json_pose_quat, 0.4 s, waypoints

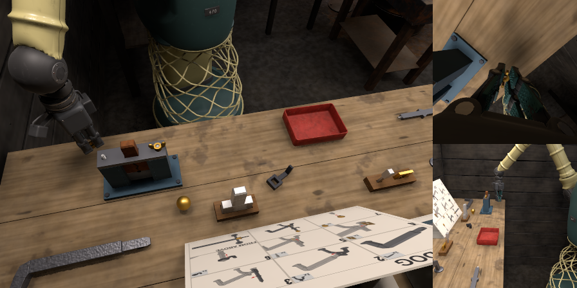R 595 -520 68, 0 0 -100, -97 -24 0, 12. Base. Camera 1058 -406 629, -48 25 -84, 43 90 1
{"arm": {"position": [0.595, -0.520, 0.068], "rotation": [0.002, -0.789, 0.615, 0.000], "gripper": 0.012}, "base": [0.000, 0.000, 0.000]}

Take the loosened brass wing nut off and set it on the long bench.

{"arm": {"position": [0.594, -0.521, 0.029], "rotation": [0.001, -0.623, 0.782, 0.001], "gripper": 0.000}}
